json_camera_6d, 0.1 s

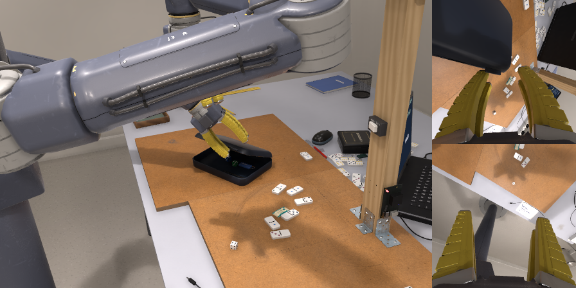R -52 -100 932, 6 89 46, 65 31 -69, 110. L 61 6 1315, 68 70 24, 73 -59 -35, 57. Camera 1503, -6 -89 -46
{"right": {"position": [-0.052, -0.100, 0.932], "rotation": [0.756, -0.341, 0.560, 0.652, 0.314, -0.690], "gripper": 0.110}, "left": {"position": [0.061, 0.006, 1.315], "rotation": [0.106, -0.410, 0.906, 0.729, -0.588, -0.351], "gripper": 0.057}}

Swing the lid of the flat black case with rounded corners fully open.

{"right": {"position": [-0.052, -0.100, 0.932], "rotation": [0.756, -0.341, 0.559, 0.652, 0.314, -0.690], "gripper": 0.110}, "left": {"position": [0.077, -0.033, 1.314], "rotation": [0.068, -0.444, 0.893, 0.725, -0.593, -0.350], "gripper": 0.055}}
